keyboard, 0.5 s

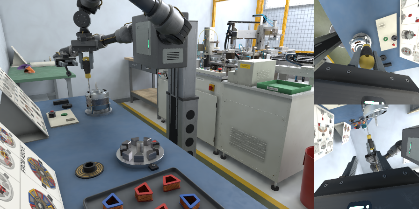R -478 150 1241, 57 6 -82, 82 0 57, 55. L -333 139 1066, -1 100 1, -100 -1 -1, 33. Base. Camera 390, 0 30 96, 100 1 0

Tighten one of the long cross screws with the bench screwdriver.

L> w1 e58 x32
